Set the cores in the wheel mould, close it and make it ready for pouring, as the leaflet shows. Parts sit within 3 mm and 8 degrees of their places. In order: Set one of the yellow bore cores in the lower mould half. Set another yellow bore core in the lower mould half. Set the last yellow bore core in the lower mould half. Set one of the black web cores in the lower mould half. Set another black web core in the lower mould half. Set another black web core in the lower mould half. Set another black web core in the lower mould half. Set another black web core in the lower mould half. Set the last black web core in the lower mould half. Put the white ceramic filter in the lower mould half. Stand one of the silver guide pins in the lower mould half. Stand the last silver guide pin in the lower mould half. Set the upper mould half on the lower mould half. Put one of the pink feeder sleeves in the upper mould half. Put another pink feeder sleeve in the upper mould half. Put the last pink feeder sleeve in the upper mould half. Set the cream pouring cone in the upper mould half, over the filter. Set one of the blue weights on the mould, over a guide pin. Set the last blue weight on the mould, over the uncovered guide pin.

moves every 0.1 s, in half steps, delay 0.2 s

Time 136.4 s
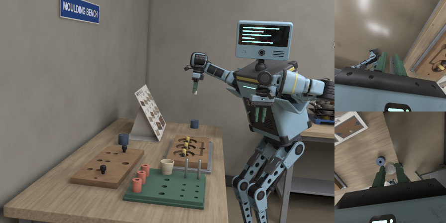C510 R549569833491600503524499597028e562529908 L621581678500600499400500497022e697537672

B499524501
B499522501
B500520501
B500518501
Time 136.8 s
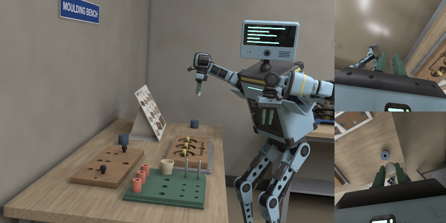C510 R554569823491600503523499597028e566529898 L627582668500600499400500497022e703537662

B500516501
B500513501
B500511501
B500508500
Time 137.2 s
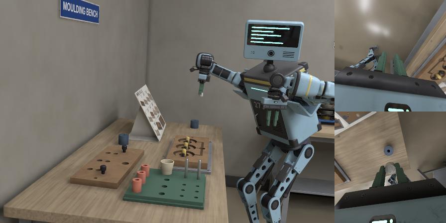C510 R558569816491600503523499597028e570529890 L631582661500600499400500496022e707537655

B500506500
hold
hold
B501501500
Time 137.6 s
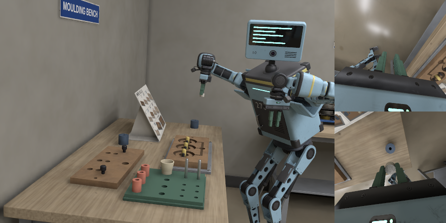C510 R559569813491600503523499597028e571529887 L632582658500600499400500496022e709537652

B501503499
B502505498
B502507497
B503509497
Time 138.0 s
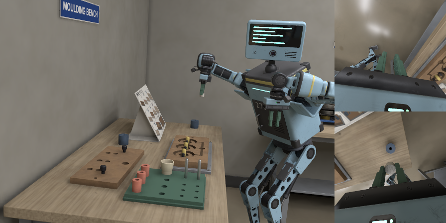C510 R559569812491600503523499597028e572529886 L632581657500600499400500496022e709537651

B503510496
B504512496
B505514495
B506515494
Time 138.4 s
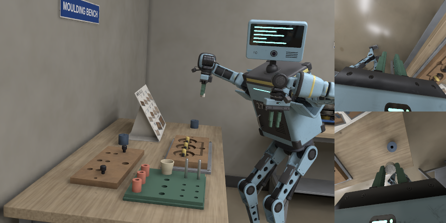C510 R560569810491600503524499597028e573529884 L631581654500600499400500497022e708537647

B506517493
B506518493
B507520493
B507521492
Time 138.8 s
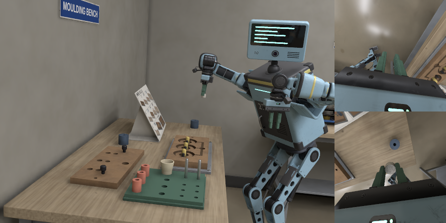C510 R561569805491600503526499597028e575529879 L629581647500600499400500499022e706537640

B508523491
B509524491
B509526491
B509527490
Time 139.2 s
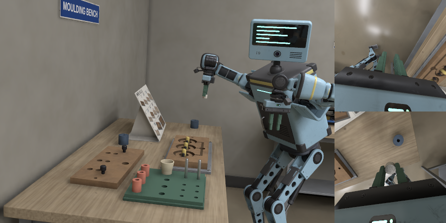C510 R563569798491600504528499596028e579529872 L627581639500600499400500502022e704537630

B510529489
B511530489
B511531488
B511532488
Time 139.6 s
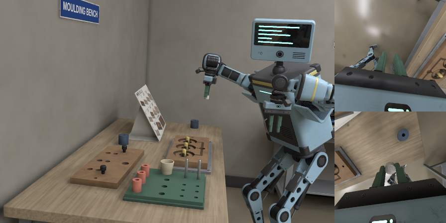C510 R564569789491600504531499595028e583529862 L624581628500600499400500505022e700537617

B512533488
B512534487
B513535486
B513536486
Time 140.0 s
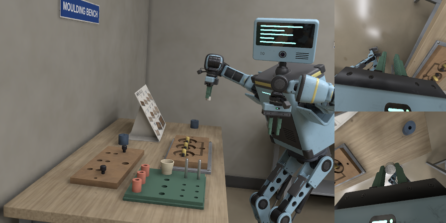C510 R566569778491600504534499594028e587529851 L620581615500600499400500508022e696537602

B513537487
B513537486
B514538486
B514539485
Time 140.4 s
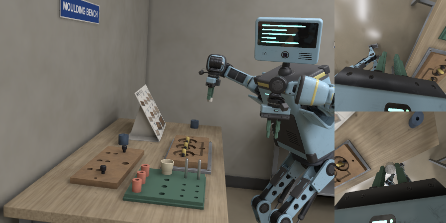C510 R567569766491600505538499592028e591529839 L614581602500600499401500512022e689537585

B514540485
B514540485
B514540485
B514540485
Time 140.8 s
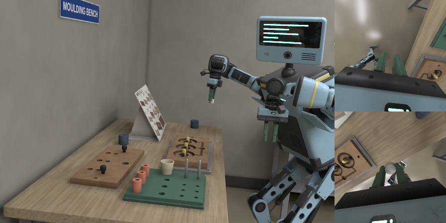C510 R568569754491600505542499591028e595529825 L608581587500600499401500517022e682537567

B515541485
B515541485
B515541484
B515541484
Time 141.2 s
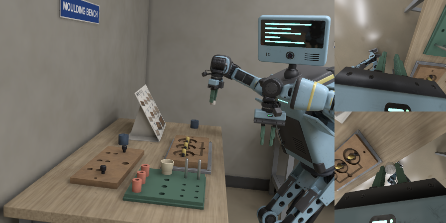C510 R568569741492600505546499589028e599529811 L600581572500600499402500521022e674537549

B515541485
B514541485
B514541485
B514540484
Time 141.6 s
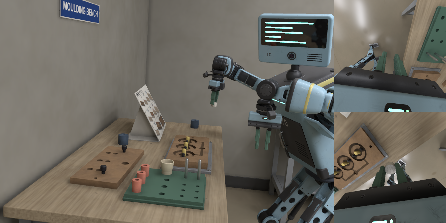C510 R568569727492600506551499586028e602529796 L592581557500600499403500526022e664537531

B515539485
B514539485
B514540485
B514539485
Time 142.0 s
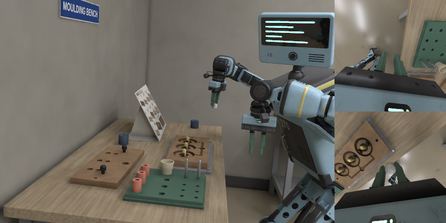C510 R567569714492600506554499584028e604529781 L583581543500600499405500530022e654537513

B514538486
B513537486
B513536487
B512535487
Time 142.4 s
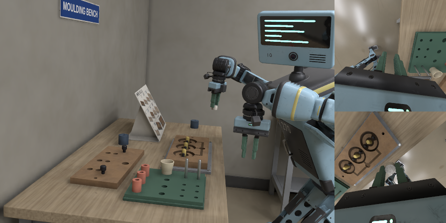C510 R566569701492600507558499581028e605529767 L574582530500600499406500535022e644537497

B512535487
B512534487
B512532488
B511531488
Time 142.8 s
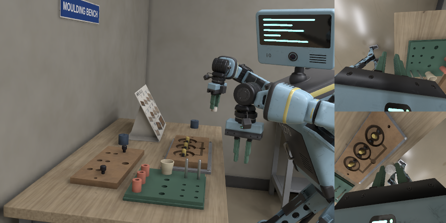C510 R564569690493600507561499579028e606529754 L566581519500600499408500538022e634537483

B511530488
B510529489
B510528490
B509527490
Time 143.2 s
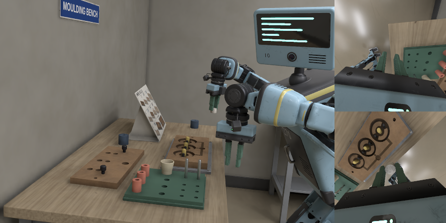C510 R562569681493600507564499577028e607529742 L558581509500600499409500542022e624537470

B509525491
B508523491
B508522492
B507521492
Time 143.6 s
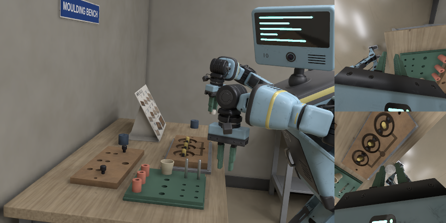C510 R560569672493600507566499575028e606529732 L551582501500600499410500544022e616537460

B507519493
B506517493
B505516494
B505514495
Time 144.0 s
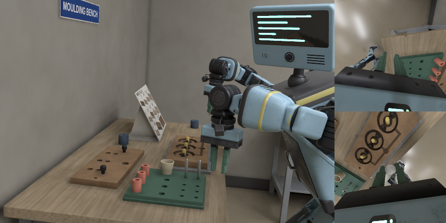C510 R559569666493599507568499573028e606529725 L545582495500600499411500546022e609537452

B504512496
B504511496
B503509496
B503507497
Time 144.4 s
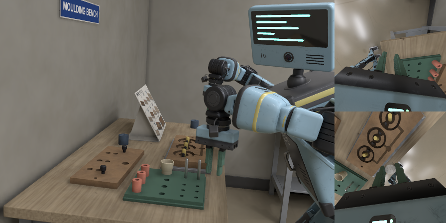C510 R557569661494600508569499572028e606529719 L542582491500600499412500548022e605537447

B502505498
B501504499
hold
hold
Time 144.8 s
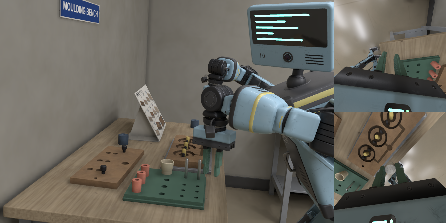C510 R557569660494600508570499572028e606529717 L539582489500600499412500548022e602537444

hold
hold
hold
hold
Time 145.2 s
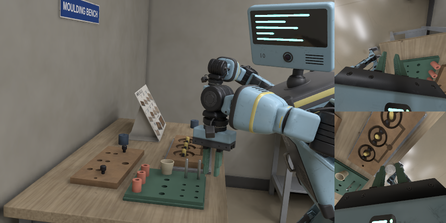C510 R557569659494600508570499572028e606529716 L540581489500600499412500548022e602537444

R494502508500502500500
R488508519
R481526531499504502500
R476548535499506502500
R480572530500506503500
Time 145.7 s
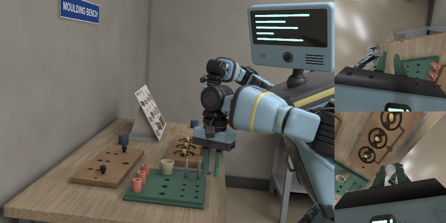C510 R555570662493600507570499571028e606530717 L540581489500600499412500548022e602537444

R485590519
R493600510e502530507
R498598503
R500584500499500502500
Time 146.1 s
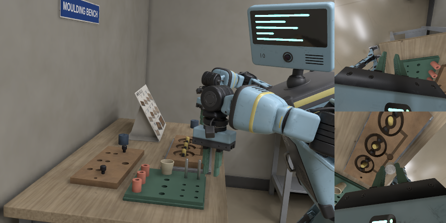C510 R551587667493599508573500568028e608537719 L540581489500600499412500548022e602537444

R500570500
R500548500
R500530500
R501514498
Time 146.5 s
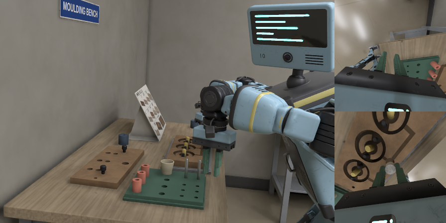C510 R551605668492599507573500568028e607543720 L540581489500600499412500548022e602537444

hold
R500500500
hold
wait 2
R500502500
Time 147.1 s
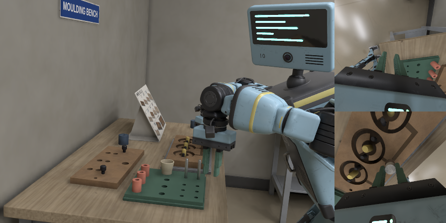C510 R551607668492599507573501568028e607544720 L540581489500600499412500548022e602537444

R498506499
R497508500
R497508500
R497510500
R498510499
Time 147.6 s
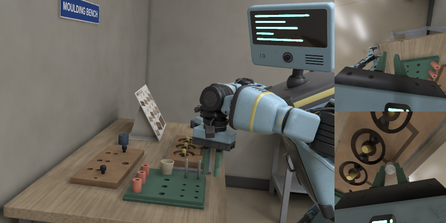C510 R550608668492599507573501568028e607545720 L540581489500600499412500548022e602537444

R500510500
R500510500
R499510502
R500510500
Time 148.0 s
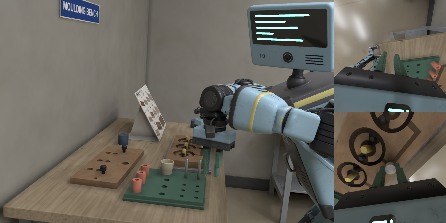C510 R550611668492599507573501568028e606545720 L540581489500600499412500548022e602537444

R500510500
R500510500
R500510500
R500510500
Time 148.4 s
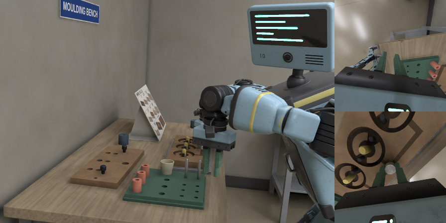C510 R550613668492599507573501568028e606546720 L540581489500600499412500548022e602537444

R500510500
R500508500
R500506500
hold
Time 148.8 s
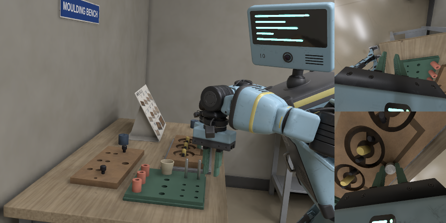C510 R550615668492599507573501568028e606547720 L540581489500600499412500548022e602537444

hold
R500500500
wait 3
R500500500500500500515
R500500500500500500511
hold
hold
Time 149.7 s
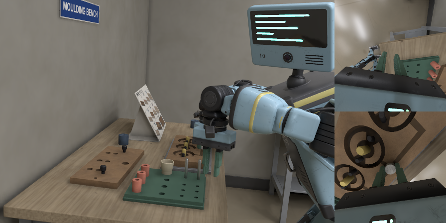C510 R550615668492599507573501568033e606547720 L540581489500600499412500548022e602537444

R500496500
R502488501
R502470501
R498446499
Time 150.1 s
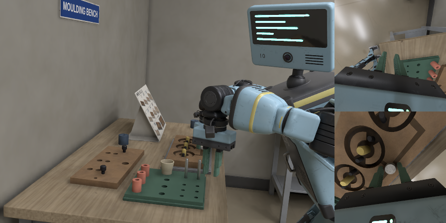C510 R550615668492599507573501568039e606547720 L540581489500600499412500548022e602537444

R497426490500500500489
R497412475
R495412454498500499500e471458478
R492426431e452452464
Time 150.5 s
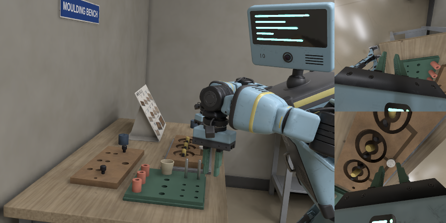C510 R550602666492599507573501568028e606544720 L540581489500600499412500548022e602537444

R490450411498500496500
R488474397
R487490392497500498500
R487498392
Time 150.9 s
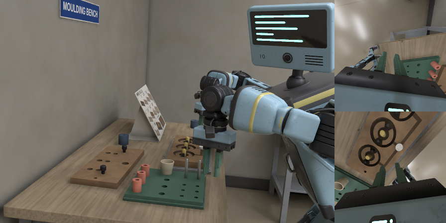C510 R548588647494600506573500569028e593534709 L540581489500600499412500548022e602537444

R487500392496500499500e434482425
R487500392e440484421
R487500392497500498500e444490419
R489502393497500498500e449492413
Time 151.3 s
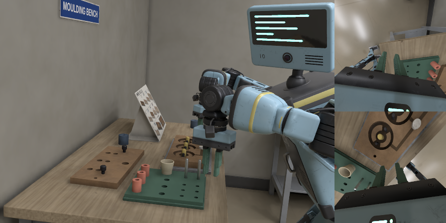C510 R546587627495600504573501568028e581531697 L540581489500600499412500548022e602537444

R489502393497500498500
R488502390497500498500
R487502392496500499500
R489508396496500499500
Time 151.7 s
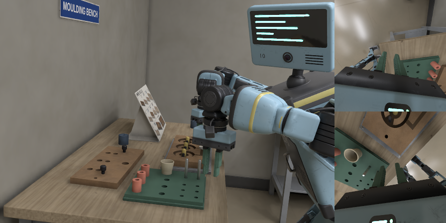C510 R543588603498600502573500568028e570529678 L540582489500600499412500548022e602537444

R491514407
R492524431497500500500
R496530456497500500500e492512461
R496530482
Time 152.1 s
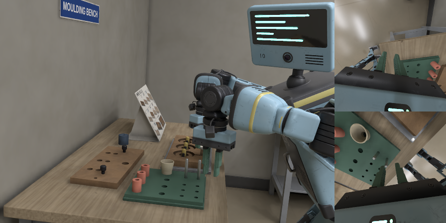C510 R541590582499600500573501568028e563531658 L540581489500600499412500548022e602537444

R498522496
R499512502
R500504500
hold
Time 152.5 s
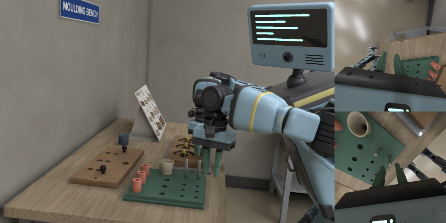C510 R540595578499600500573501568028e562534652 L540581489500600499412500548022e602537444

hold
hold
R500512500
R501524498
R501538498
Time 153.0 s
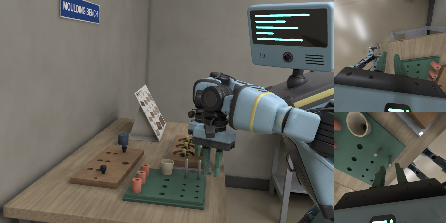C510 R540596578498600499573502568028e562535653 L540581489500600499412500548022e602537444

R500542497
R501540498
R500530500
R500518500
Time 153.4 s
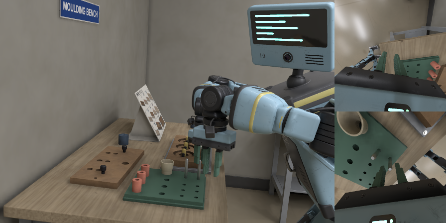C510 R540604578499600499573501568028e561538652 L540581489500600499412500548022e602537444

hold
hold
R500498500500500500472
hold
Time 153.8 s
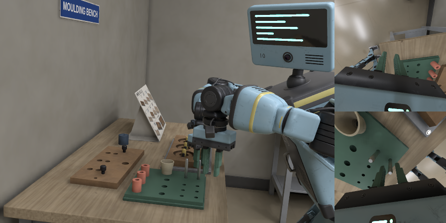C510 R540607578499600499573501568028e560541652 L540581489500600499412500548022e602537444

hold
R500500500
hold
hold
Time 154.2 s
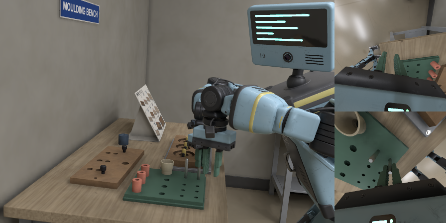C510 R540607578499600499573501568010e560541652 L540581489500600499412500548022e602537444

R500488500
R500476500
R499458504
R502444514
R501436538
R500440566e518464562 Le500500500
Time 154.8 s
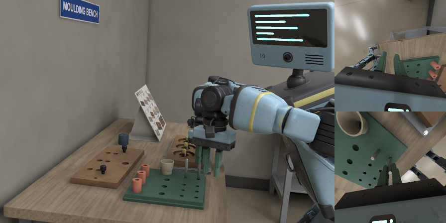C510 R540602578498600499573502568010e561538652 L540581489500600499412500548022e602537444

R500456588e524470581
R501474601
R500490606
R500498606
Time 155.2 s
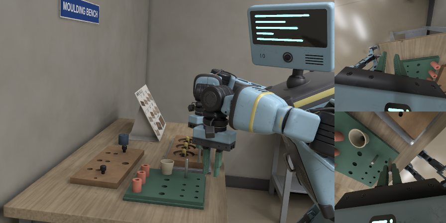C510 R541590591498600499573502568010e565531665 L540581489500600499412500548022e602537444

R501500607501500498500
R501500607
R501500607e552504580
R501500607
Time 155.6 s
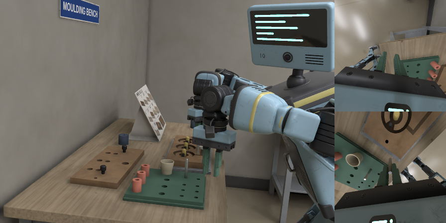C510 R541588614498600499573502568010e572532685 L540581489500600499412500548022e602537444

R501498607
R502500605
R500500606
R500500606e559510551
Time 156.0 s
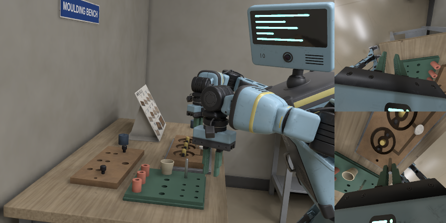C510 R541588637499600499573502568010e584535702 L540581489500600499412500548022e602537444

R501500607e560510546
R501500607e558516542
R501500607e558514537
R500500606e554512531
